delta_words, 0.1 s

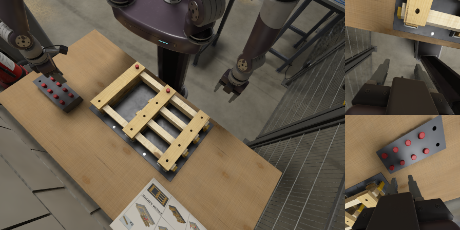R -448 624 399, 1 100 0, -57 1 82, 31. L 275 613 338, 0 100 0, -77 0 63, 69. Base. Camera 768, 7 93 35, 100 -7 0

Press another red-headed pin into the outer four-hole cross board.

R left 56 down 2 away 2 ccw 7 tipleft 1 L right 0 tipaway 0 B500500500
